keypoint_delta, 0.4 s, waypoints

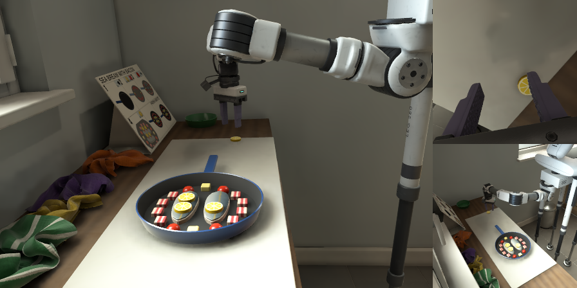R 32 299 1121, 1 100 0, -65 1 76, 53. Base. Camera 391, -2 31 95, 100 6 0

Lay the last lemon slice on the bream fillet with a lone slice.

R515517551492501497505500507 B500500500
